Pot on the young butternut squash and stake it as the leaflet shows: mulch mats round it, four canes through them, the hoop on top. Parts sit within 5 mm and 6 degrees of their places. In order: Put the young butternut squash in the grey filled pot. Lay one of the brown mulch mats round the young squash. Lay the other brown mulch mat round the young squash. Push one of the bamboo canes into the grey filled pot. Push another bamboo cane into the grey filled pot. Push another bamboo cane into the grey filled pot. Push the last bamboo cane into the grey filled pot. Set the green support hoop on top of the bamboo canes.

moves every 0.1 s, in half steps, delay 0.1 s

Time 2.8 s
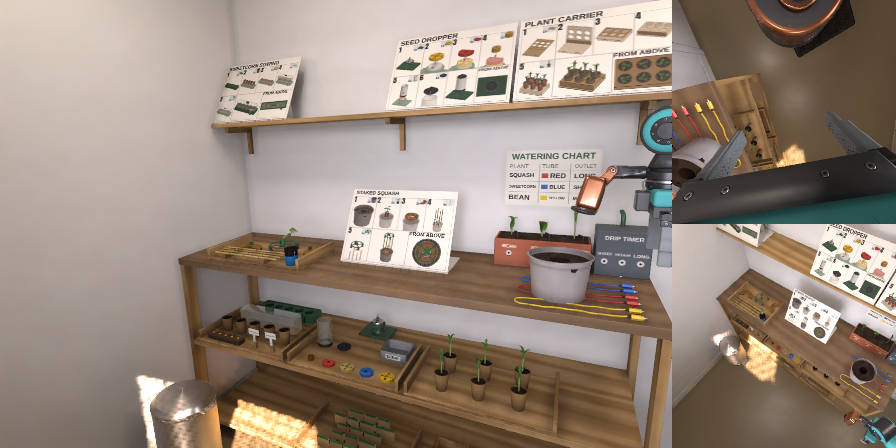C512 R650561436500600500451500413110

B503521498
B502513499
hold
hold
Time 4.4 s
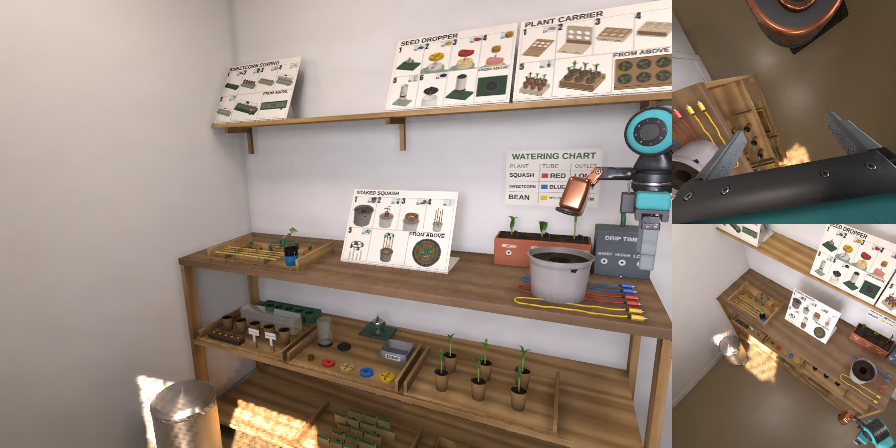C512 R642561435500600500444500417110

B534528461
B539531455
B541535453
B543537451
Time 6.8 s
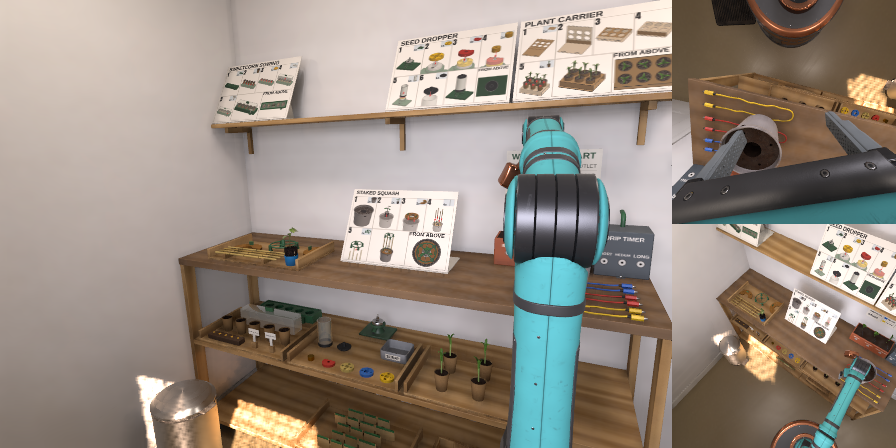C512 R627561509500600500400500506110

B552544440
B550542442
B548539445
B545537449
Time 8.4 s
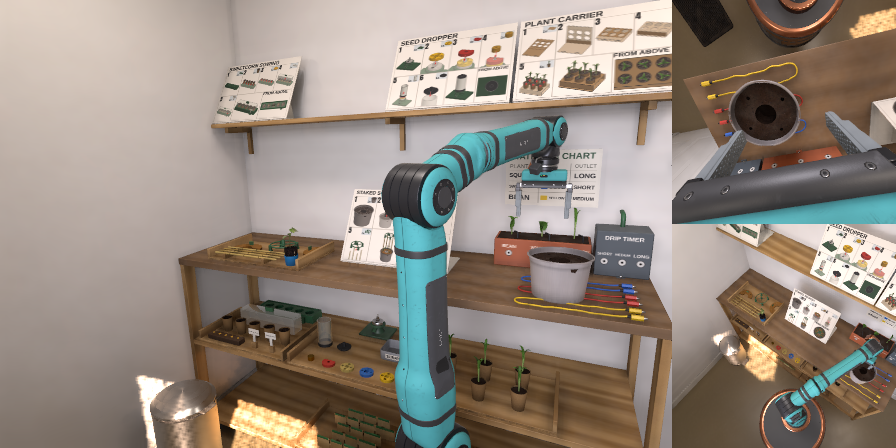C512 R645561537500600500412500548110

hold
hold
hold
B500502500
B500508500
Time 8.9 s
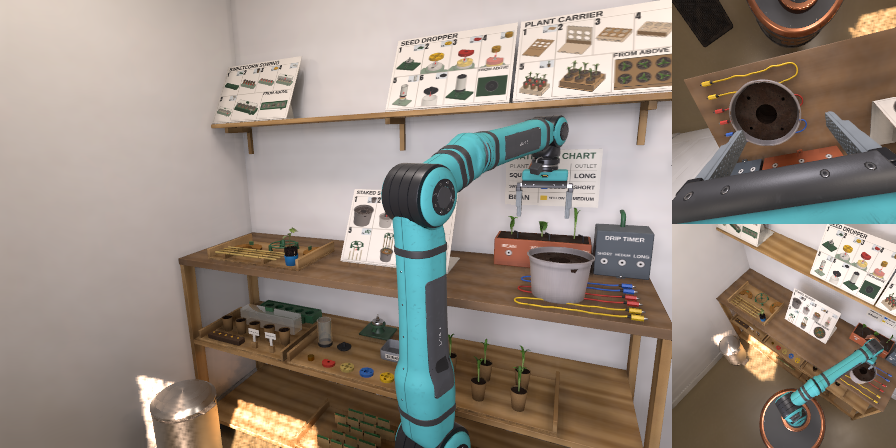C512 R645561537500600500412500548110

B500517500
B500528500
B500539500
B500549500
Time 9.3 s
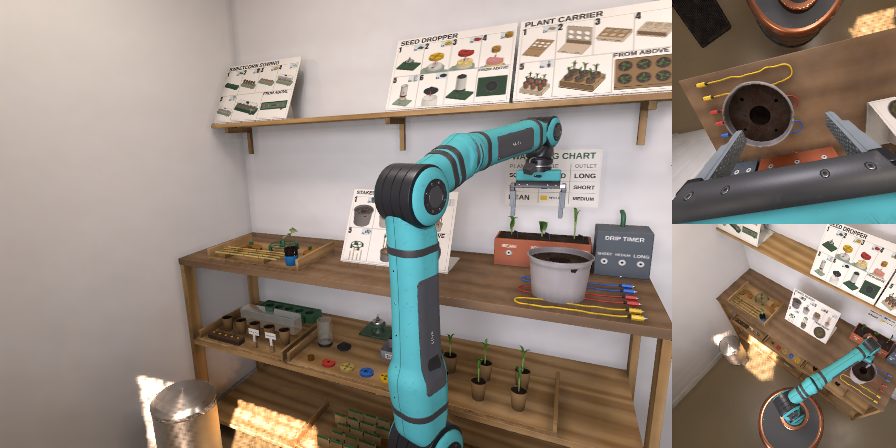C512 R640561540500600500412500548110

B500557501
B500563501
B500568500
B500571500
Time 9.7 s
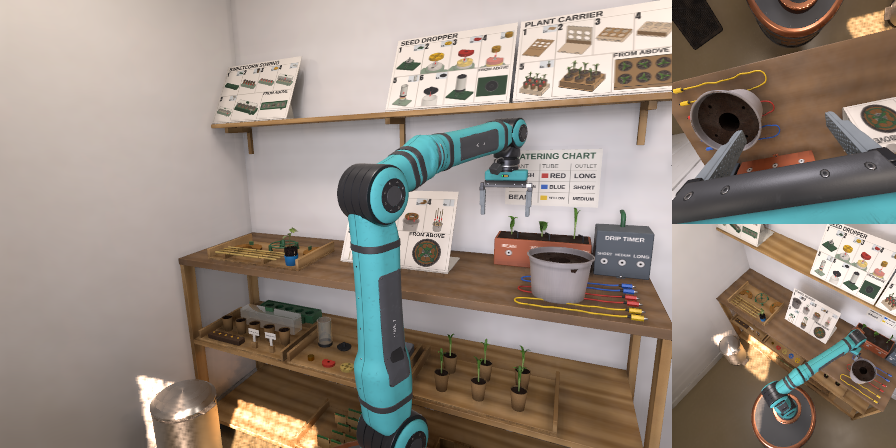C512 R620561551500600500412500548110

B500573501
B500573501
B500571500
B500567500
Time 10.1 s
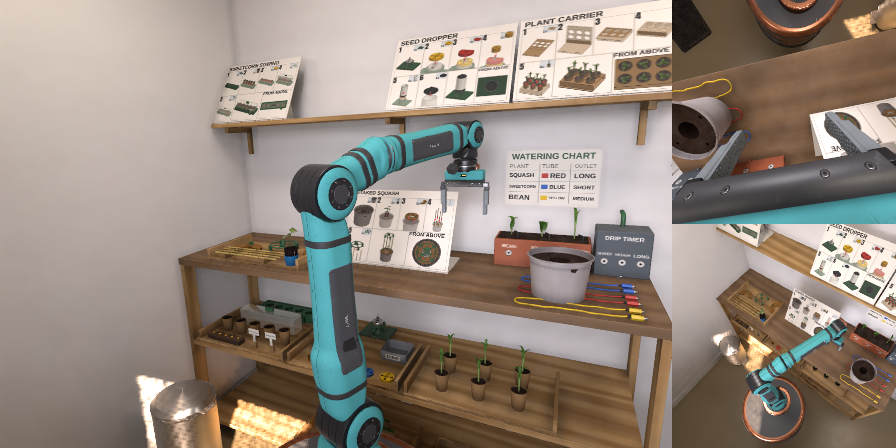C512 R594561565500600500412500548110

B500562501
B500555501
B500547500
B500537500
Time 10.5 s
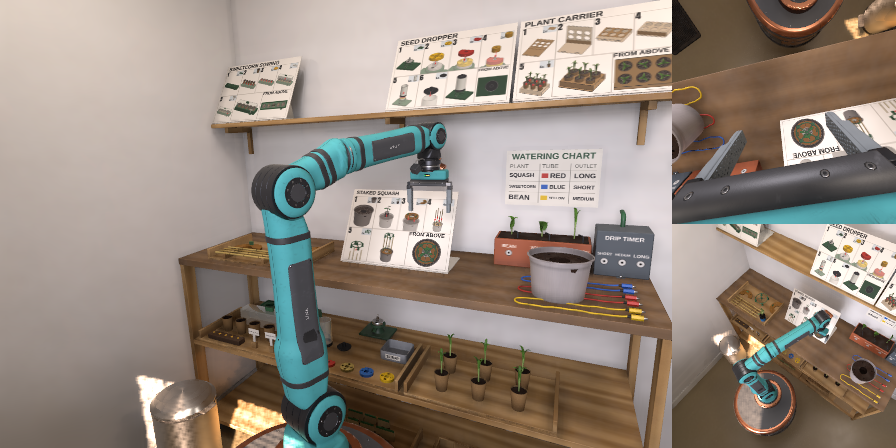C512 R572561577500600500412500547110

B500527500
B500516500
hold
hold
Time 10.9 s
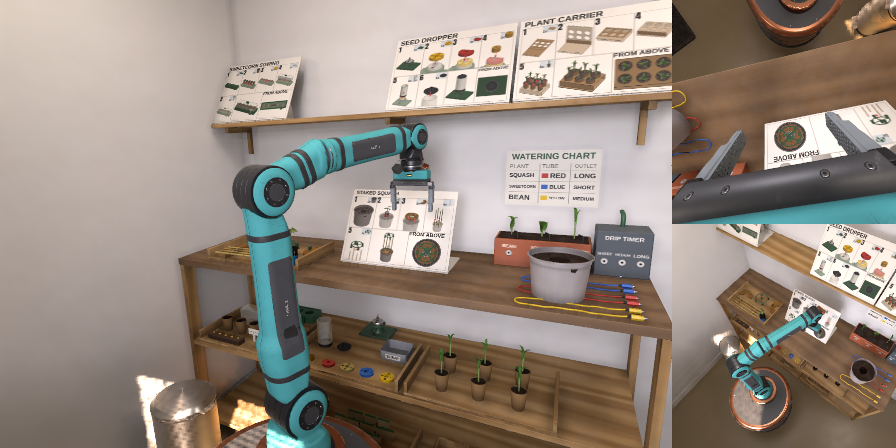C512 R561561583500600500412500547110

hold
hold
hold
R492498507505498498500
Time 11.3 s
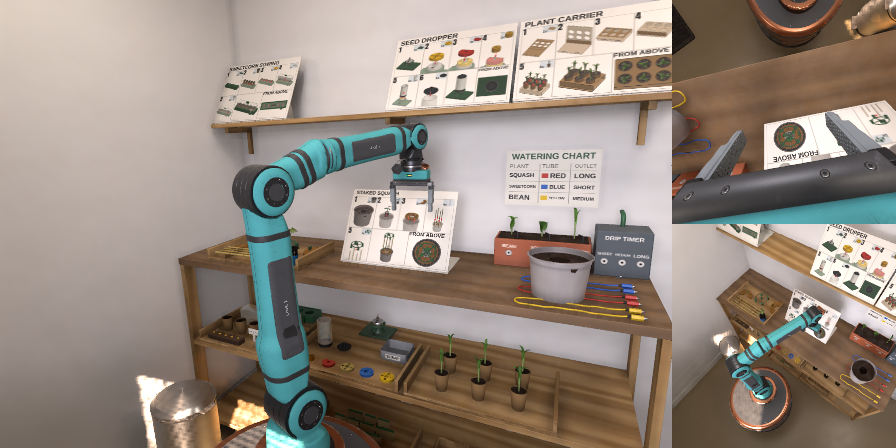C512 R561561583500600500412500547110

R487500518511498494500
R478500534519496491500
R469500543525496487500
R463500553531494485500
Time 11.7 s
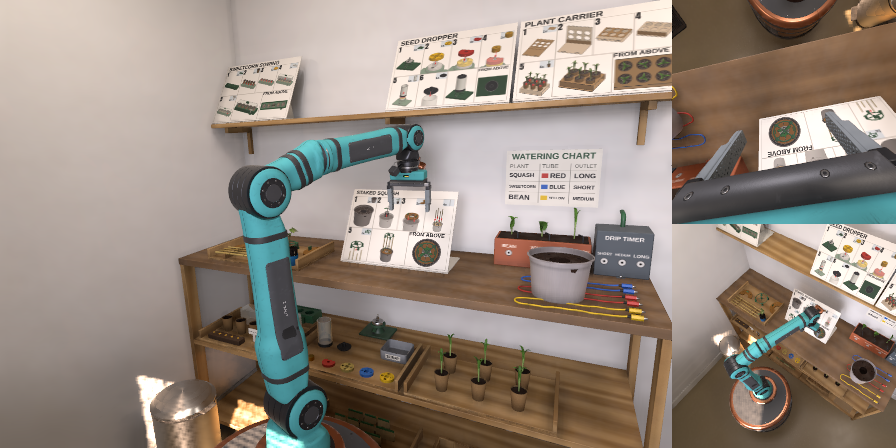C512 R559562587503600507411500546110

R459502561534494483500
R457500562536492483500
R458500560538492484500
R458498560538492484500
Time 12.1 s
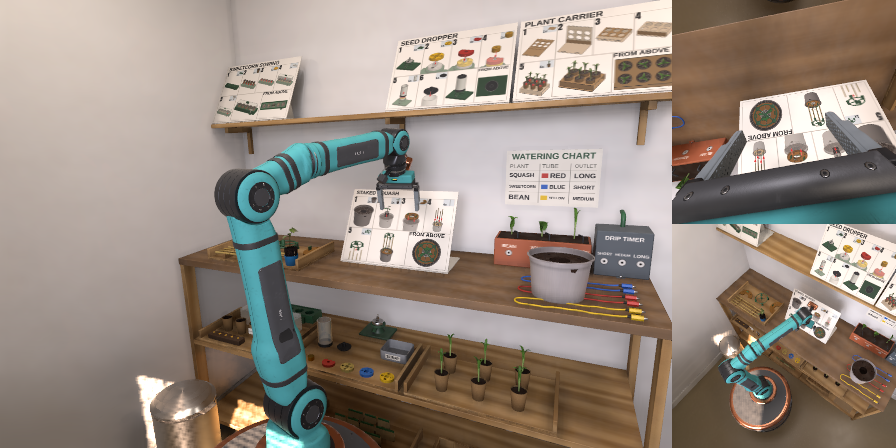C512 R552562597512596527409499542110

R459500561538492484500
R460500559536494483500
R465500552533494484500
R468498541527496488500
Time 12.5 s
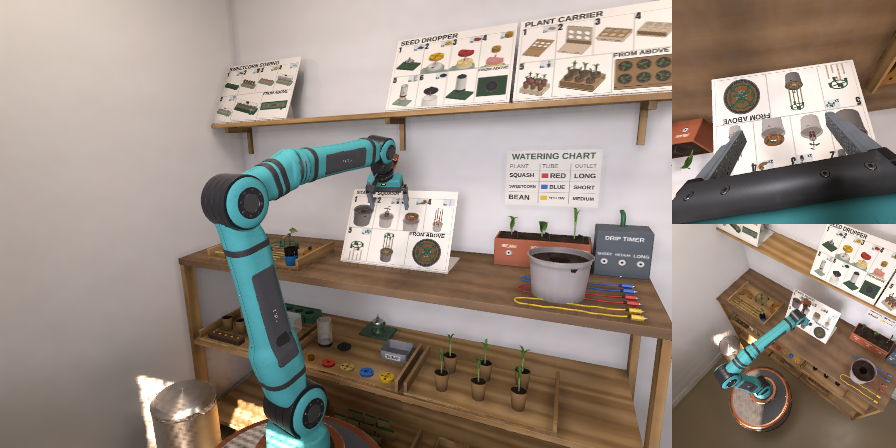C512 R546562608519586547408500538110

R475498530522496490500
R484498517
hold
hold
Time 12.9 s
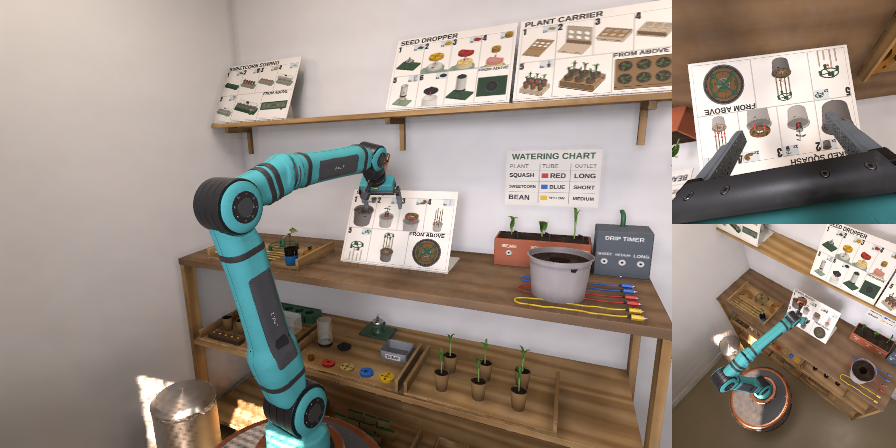C512 R542562613523579557407500537110

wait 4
R498496499
hold
hold
hold
R483498503497498501500
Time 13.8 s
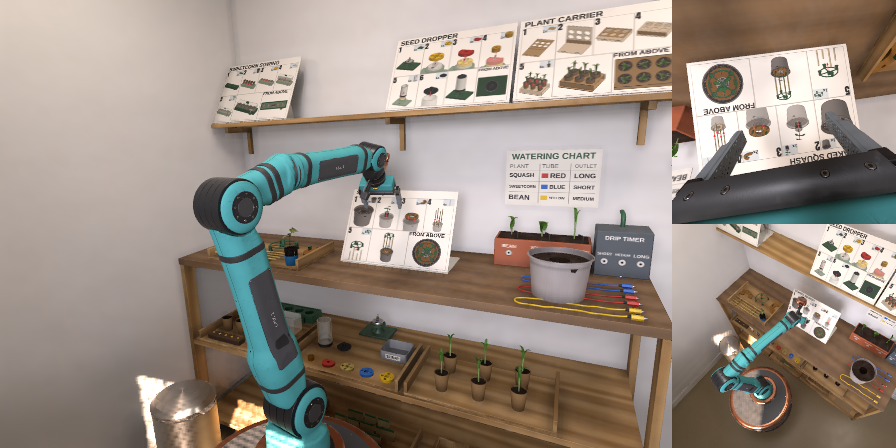C512 R542562613522579557407500536110

R465498510495498502500
R438498520490498502500
R420498525488498503500
R406500528485496504500
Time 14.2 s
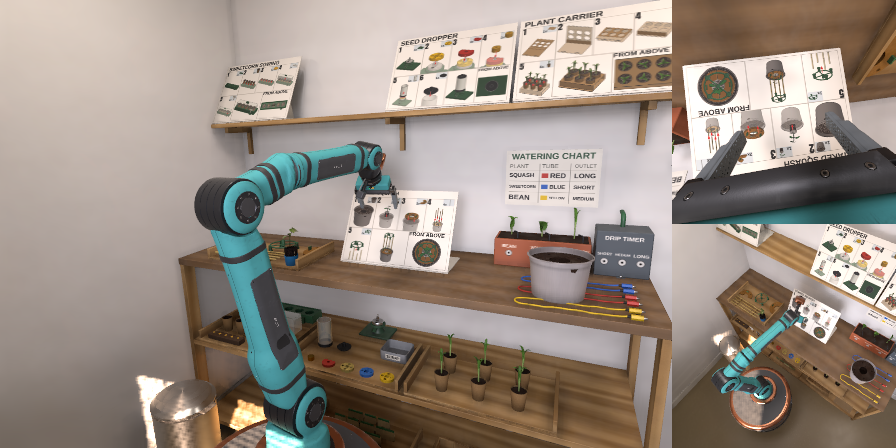C512 R537562615521581555407500536110

R401500530484496506500
R399502533483496508500
R398502537481496507500
R395502538481496507500
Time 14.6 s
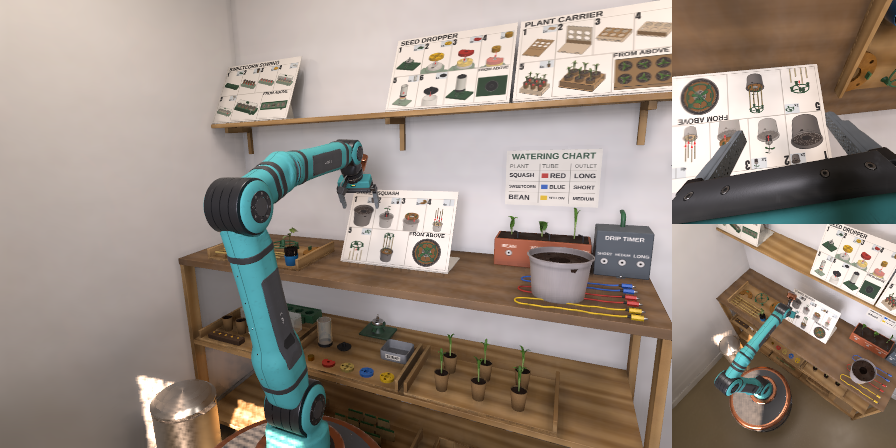C512 R520563620518586547406501534110

R390502534481494507500
R388500533483494508500
R388498535483494508500
R389500537481496507500
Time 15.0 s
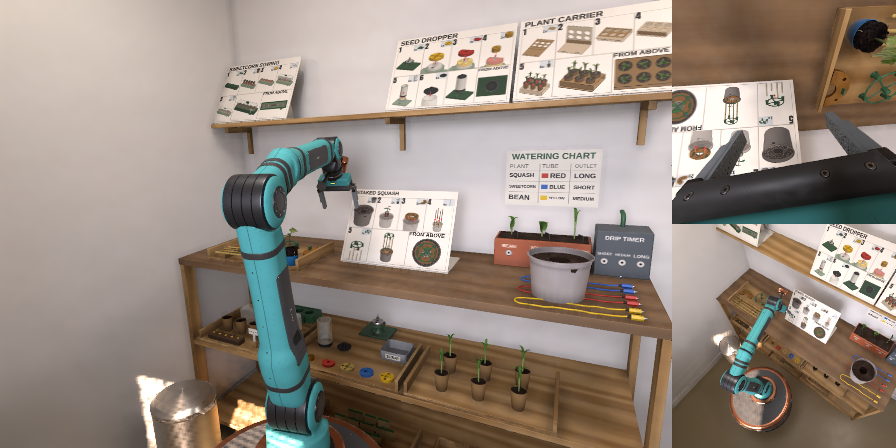C512 R502563627514591538405502531110

R389500537481496507500
R391502536481496507500
R394500535483496508500
R397496534481496507500
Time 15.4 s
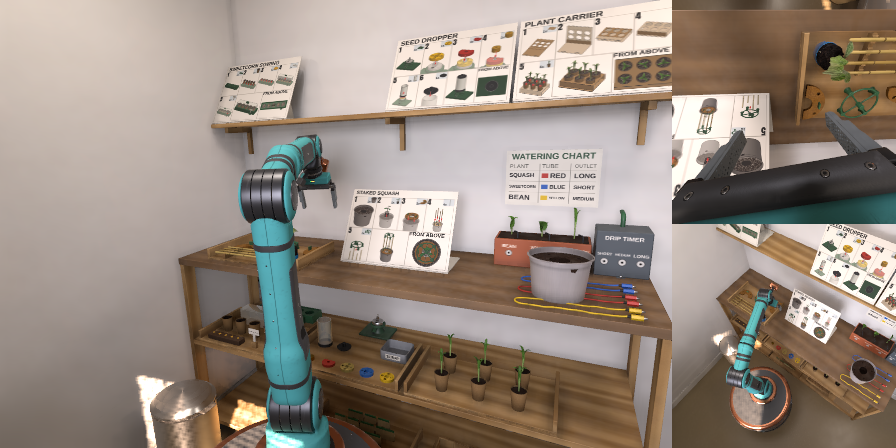C512 R483564634510595528404502529110

R395494534481496507500
R393492533481496507500
R391494532481496507500
R390494529481496507500
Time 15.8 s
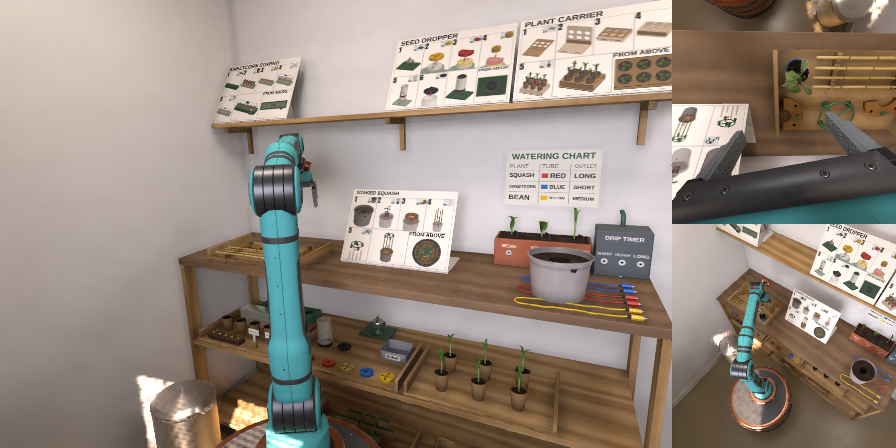C512 R464563640507598517404502527110

R393496528481496507500
R398496526483496508500
R405498525485496509500
R420498521488496508500
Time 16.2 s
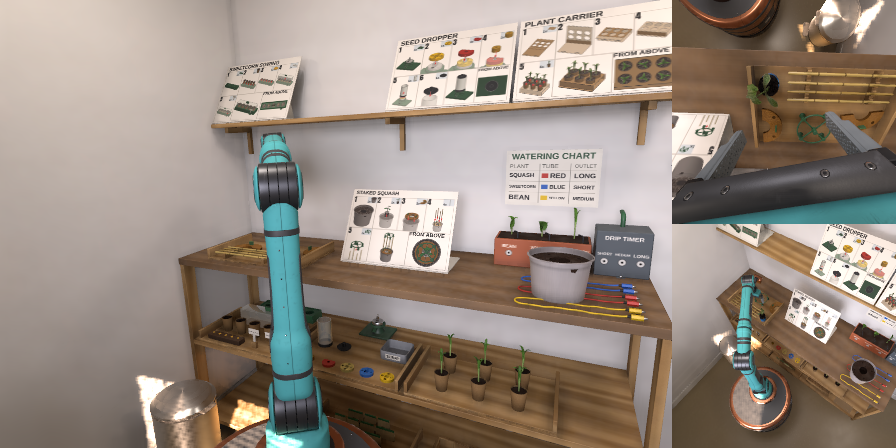C512 R446563645504600507403502524110

R438498516489498504500
R464498508
R484498502497500501500
hold
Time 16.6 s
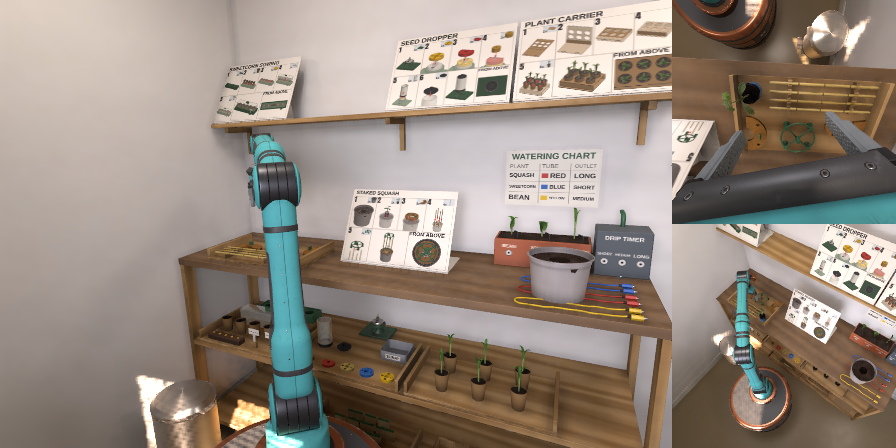C512 R434563649501600500403501523110

hold
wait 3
R502496496
R503496497
hold
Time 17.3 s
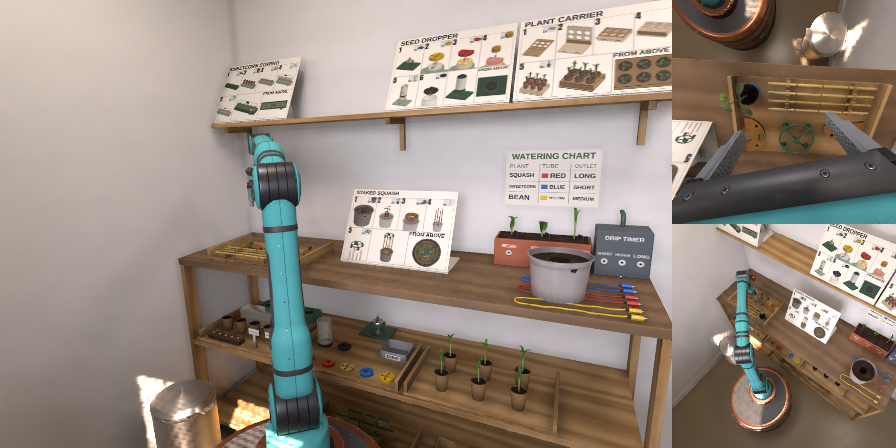C512 R433563649501600500403501523110

hold
hold
R502500496503506499500
R502504495504512495496
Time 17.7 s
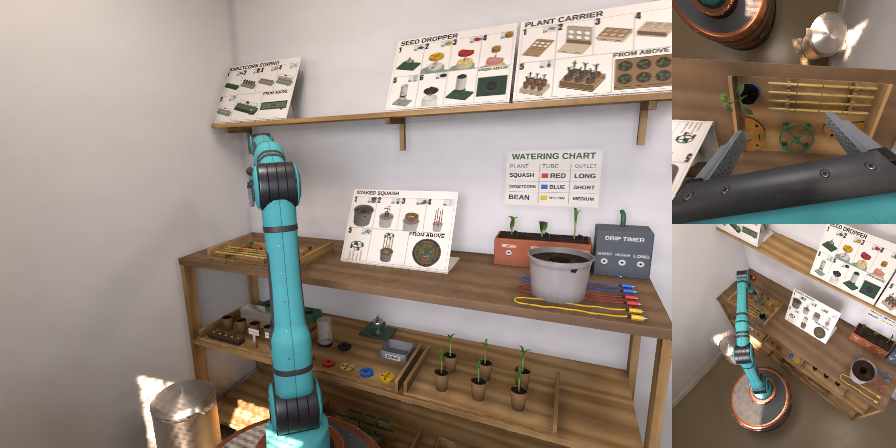C512 R433563649501600500403501523110

R505508494506518492500
R505512494507524490500
R505516494508528488500
R506520492511532485495
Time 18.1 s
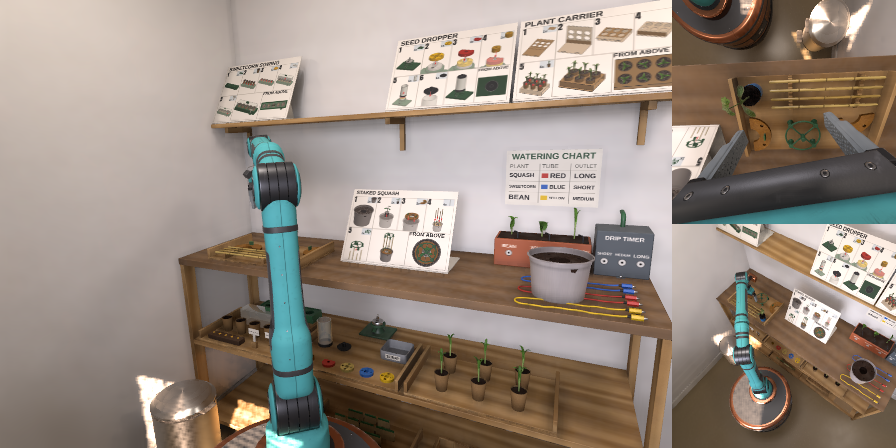C512 R434565648505600503406504534106

R507520490512534483500
R507522490512536483500
R507518490509536484500
R507518490509536484496
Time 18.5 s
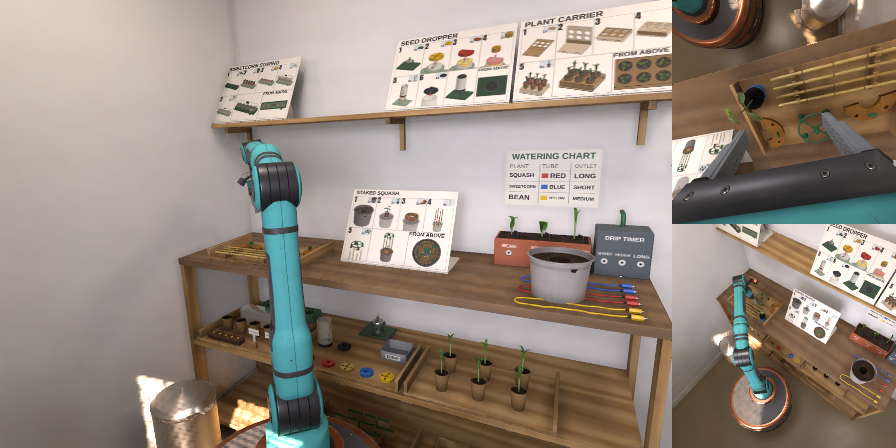C512 R435569647516598507416510553101

R507516490511534485500
R505516489511534485500
R507518490511534485500
R507518490510534483496
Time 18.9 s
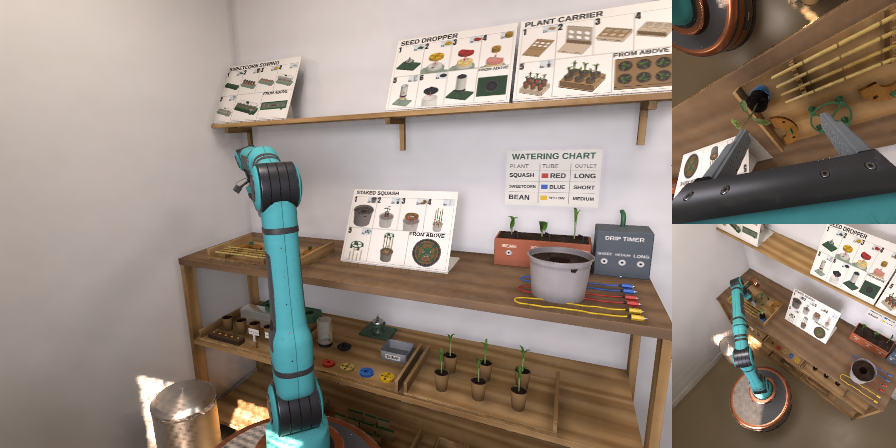C512 R436572646526596509430513571097

R508522488510534483500
R508522486509534484500
R510520487509536484500
R508518486509536484496
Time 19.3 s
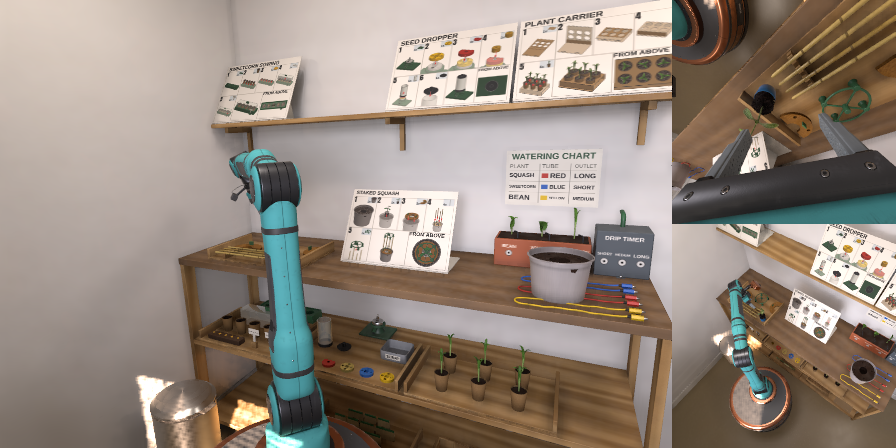C512 R437576644537592508448514584093

R508518488510536483500
R508518488511534485500
R509520489511534485500
R509520489509534484495
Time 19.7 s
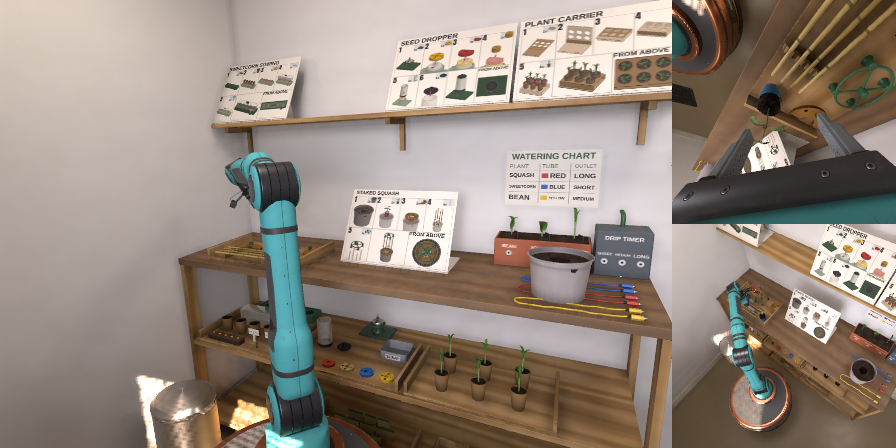C512 R439580643547588504469512594089

R508522486509536484500
R507522485509536484500
R507520484509536484500
R505520485509534484494
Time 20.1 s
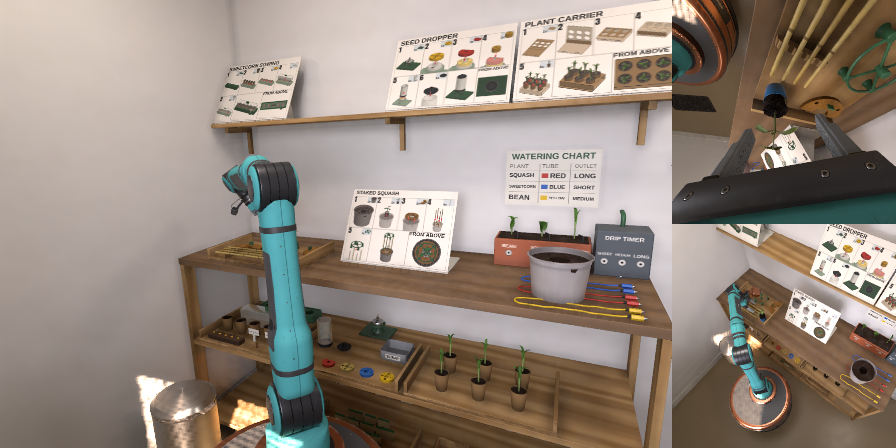C512 R440584641555583498491508599084

R504518486509532484500
R503514488508528486500
R503510488507524490500
R504506491506518492500
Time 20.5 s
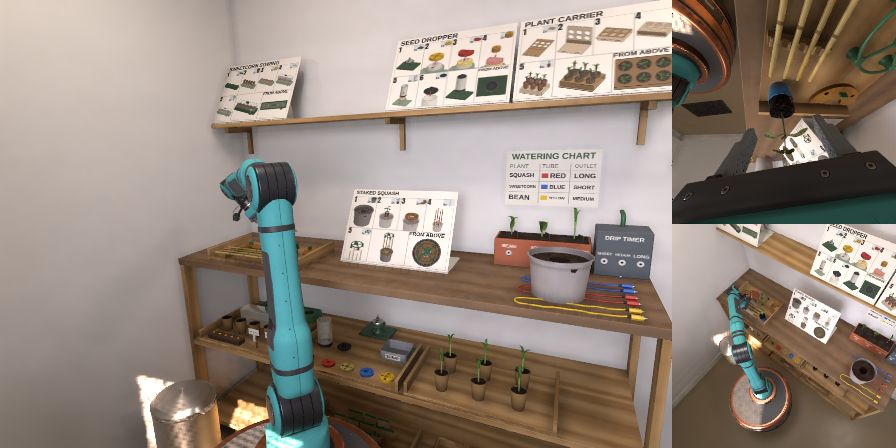C512 R441588639562578492511502599078

R503502493502512495500
hold
hold
hold
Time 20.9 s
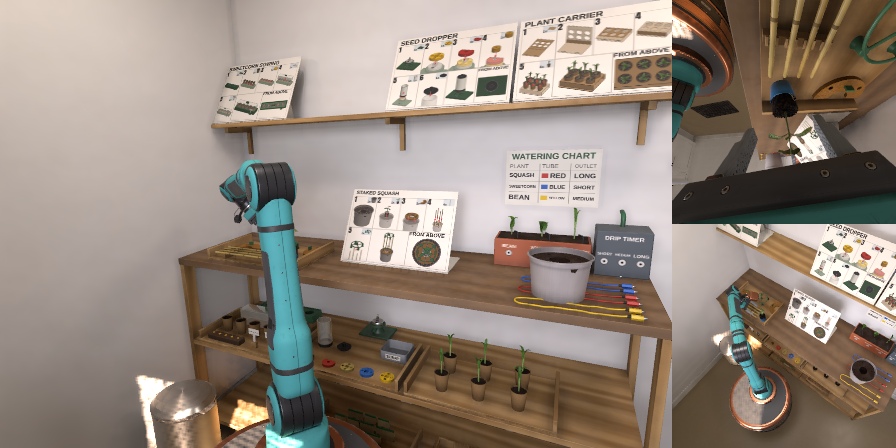C512 R441588638563576489518500598078

R506504496
R513512495
R523522493
R528528491
R533532491
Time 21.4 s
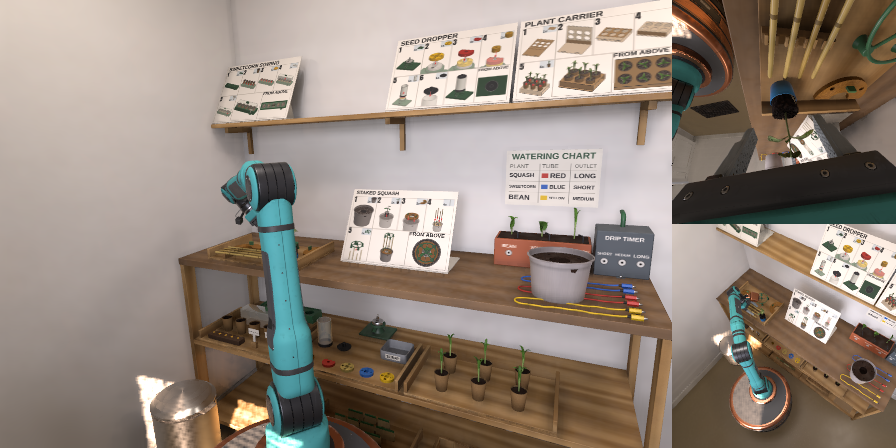C512 R443591638563576488517500598078

R537534491
R539536491
R539538491
R535536492
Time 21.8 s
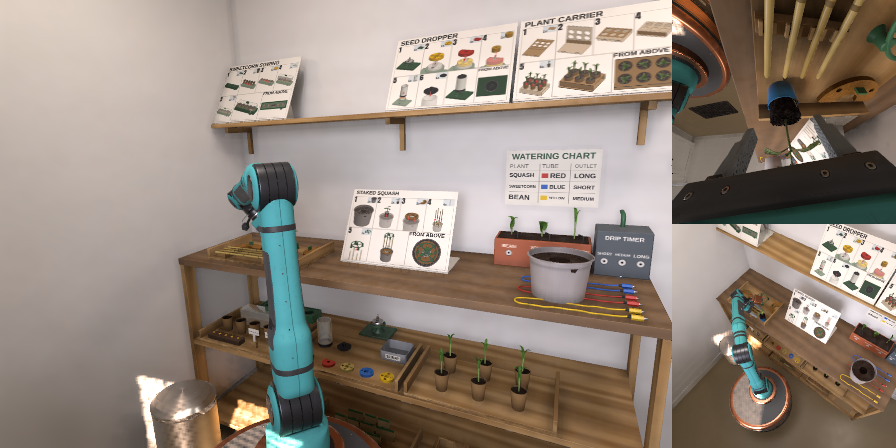C512 R449597637563576488518500598078

R530532492
R524524491502500501500
R520518494
R513510495
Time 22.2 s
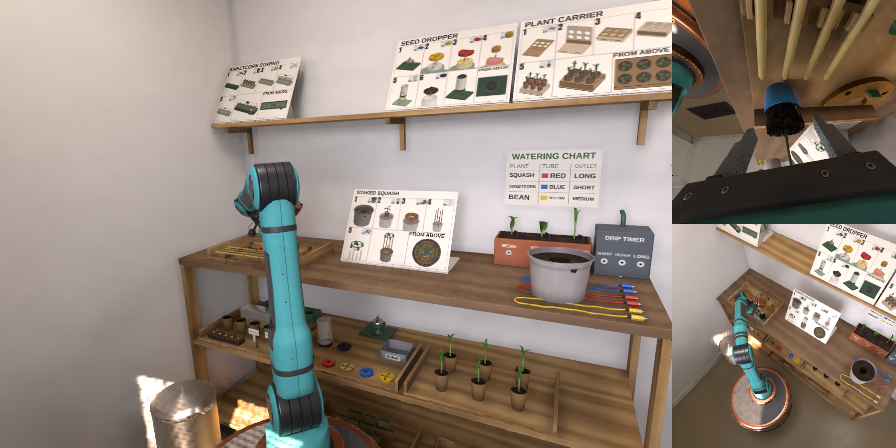C512 R454603636563576488518500598078

hold
hold
hold
R500500500500500500497
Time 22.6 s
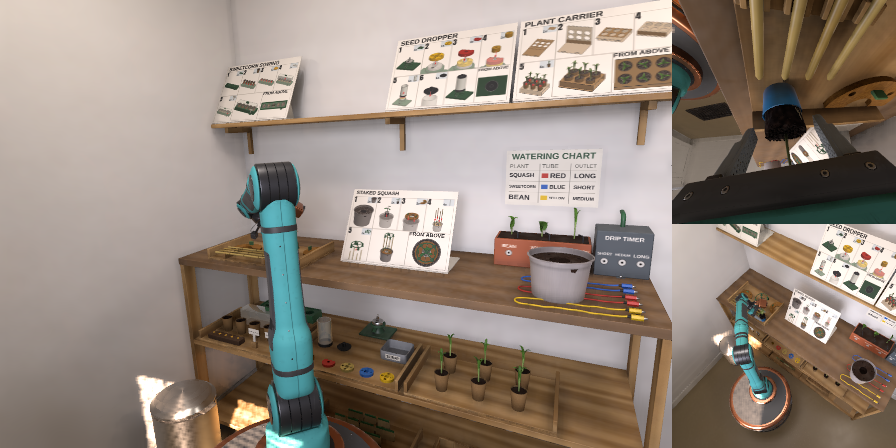C512 R456605635563577489518500598078

R499502502500500500497
R501502503500500500497
hold
R502498496500500500497
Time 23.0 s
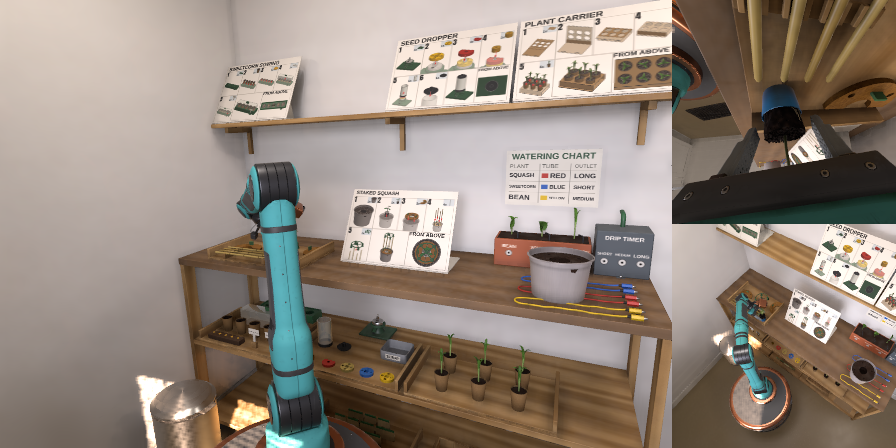C512 R456605636563577489518500598072

hold
R499498497500500500497
R501496498
R501496498500500500496
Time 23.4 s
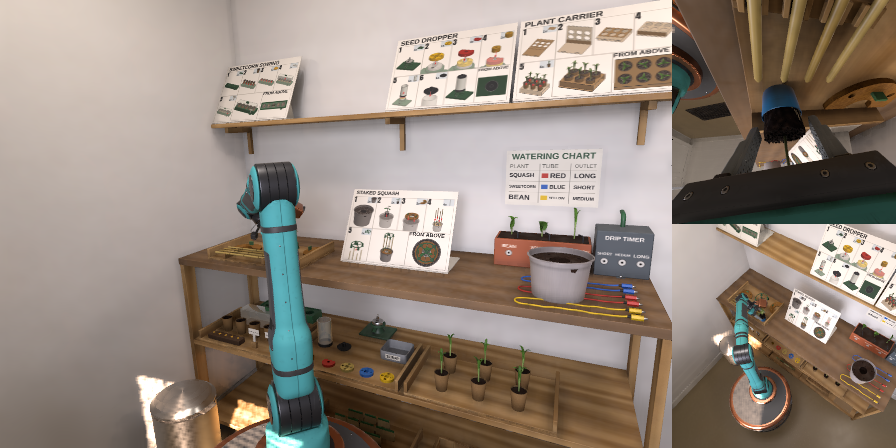C512 R456605636563577489518500598066

hold
hold
R501498498500500500497
hold
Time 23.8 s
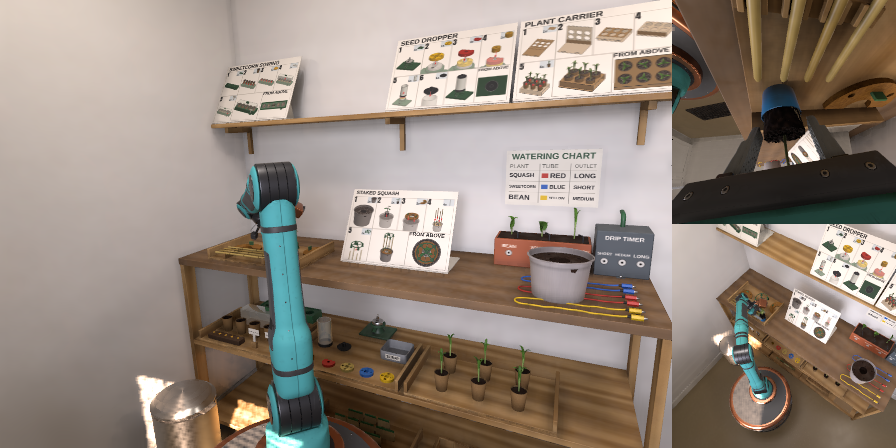C512 R456605636563577488518500598062

R501498498502500501497
hold
R500498496500500500497
hold
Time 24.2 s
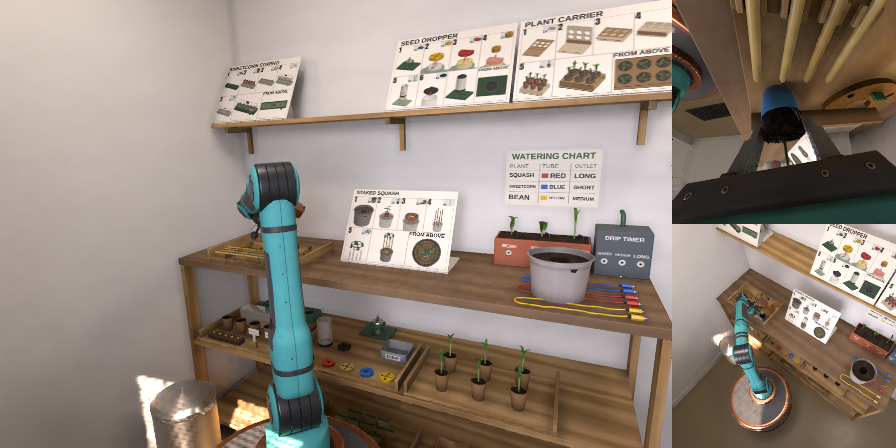C512 R456605636563577489518500598056

R501498498500500500497
hold
R501496498500500500497
hold
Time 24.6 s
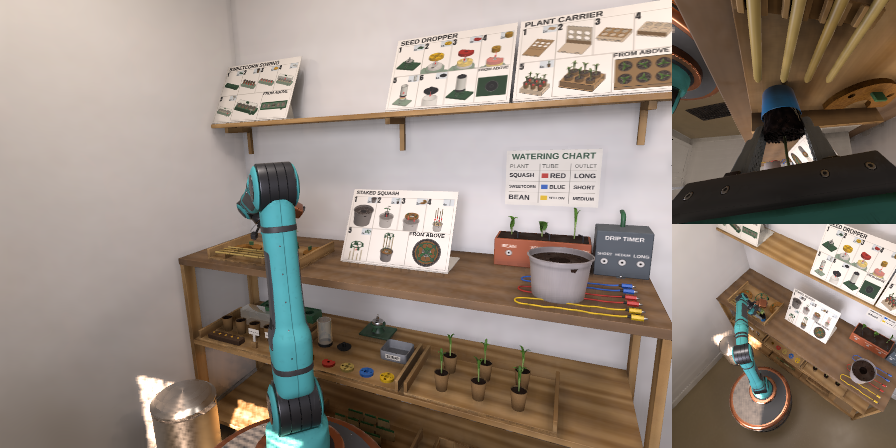C512 R456605636563577489518500598050

R499498497500500500497
hold
R502498496502500501497
R502496496500500500497
R502496496500500500497
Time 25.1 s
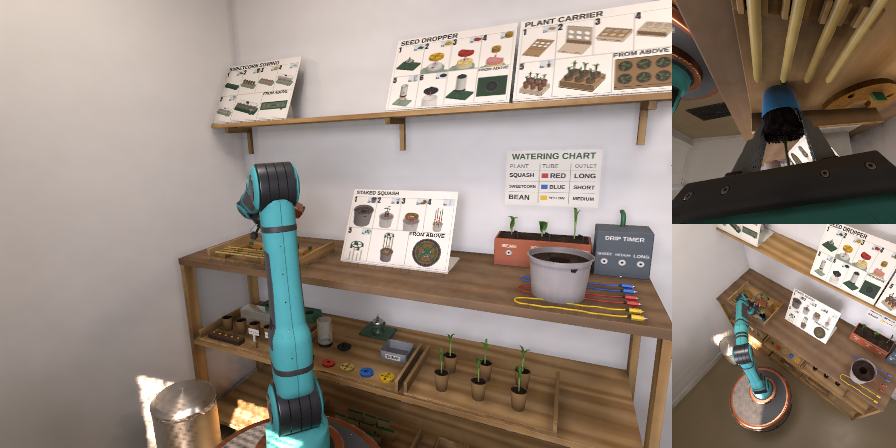C512 R456605636563577489518500598049

R501498498500500500497
R501498498500500500497
R501498498500500500497
R501496498500500500497
R501490498500500500497
R501484498
